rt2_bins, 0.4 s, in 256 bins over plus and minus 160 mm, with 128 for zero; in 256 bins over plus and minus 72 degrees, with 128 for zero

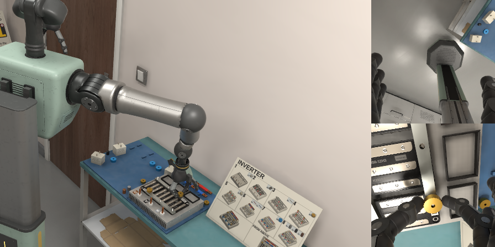R 307 -536 89, 8 -6 -100, 87 -49 10, 23, tips 0 -21 145, 23 77 145, 0 19 147, -23 77 145. L 438 209 547, 0 0 -100, 0 -100 0, 126, tips 0 76 145, 23 -74 147, 0 -74 147, -23 -74 147. Base. Camera -1084 -877 1239, 84 22 -49, 33 -94 14

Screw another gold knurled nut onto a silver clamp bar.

0 127 128 128 129 128 210 202 128 127 128 128 128 128 128 129 128 128 128 128 128 128 128 128 128 128 0 128 128 128 128 128 128 128 128 128 128 128 128 128 128 128
